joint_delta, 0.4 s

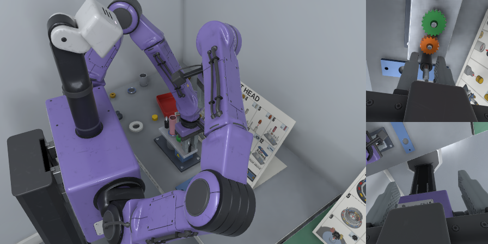R joints 152 37 75 103 9 -129 112, 342 -110 443, 0 0 -100, 0 -100 0, 94. L joints 151 0 28 125 -16 -37 156, 378 96 100, 0 0 -100, 99 16 0, 28. Torso joints 823. Base. Camera 24 -637 1014, 29 65 -70, 91 -41 0

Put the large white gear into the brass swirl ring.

R500501500501500500500500 L566541520502551410504500 B500500500
